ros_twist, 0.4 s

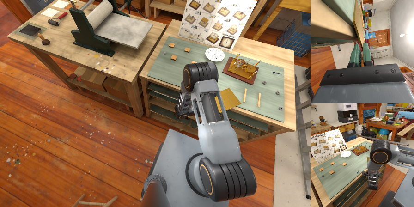R 436 13 11, 56 -83 0, -1 -1 100, 9. Base. Camera -3 191 729, 40 17 -90, 39 -92 0

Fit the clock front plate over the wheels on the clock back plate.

twist: {linear: {x: 0.022, y: -0.030, z: -0.002}, angular: {x: 0.00, y: 0.00, z: 0.00}}
gripper: {position: 0.009}
cmd_vel: {linear: {x: 0.000, y: 0.000}, angular: {z: 0.000}}
